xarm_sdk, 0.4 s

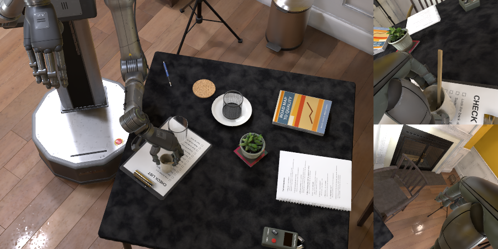R 703 102 1546, 0 0 -100, 100 0 0, 114, tips 18 -13 147, 25 124 148, 5 125 149, -15 125 145, -33 123 122. L 639 361 811, 17 -3 -99, -17 -99 0, 43, tips 18 -25 148, 25 -86 150, 4 -86 149, -15 -79 145, -32 -81 130. Camera 1628 283 2614, -53 9 -84, 17 99 -1
right.set_servo_cartesian([702.8, 101.7, 1546.1, -179.9, 0.1, 90.0])
right.set_gripper_position(850)
right.move_thumb(17.7, -12.6, 147.0)
right.move_index(25.1, 124.1, 148.4)
right.move_middle(4.7, 124.6, 149.1)
right.move_ring(-14.9, 125.1, 144.7)
right.move_little(-33.4, 122.9, 122.4)
left.set_servo_cartesian([639.4, 360.8, 810.6, 180.0, -9.9, -9.9])
left.set_gripper_position(320)
left.move_thumb(18.0, -25.0, 147.8)
left.move_index(24.7, -85.7, 149.5)
left.move_middle(4.3, -85.9, 149.3)
left.move_ring(-14.7, -78.7, 144.9)
left.move_little(-32.4, -81.5, 130.1)

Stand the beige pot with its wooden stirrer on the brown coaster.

right.set_servo_cartesian([702.5, 101.7, 1546.2, -179.9, 0.1, 90.0])
left.set_servo_cartesian([639.8, 361.0, 830.1, 180.0, -9.9, -9.9])
left.set_gripper_position(212)
left.move_thumb(19.3, -43.4, 144.0)
left.move_index(24.2, -73.8, 147.3)
left.move_middle(4.6, -78.3, 147.2)
left.move_ring(-14.8, -79.2, 144.9)
left.move_little(-32.5, -81.3, 130.1)
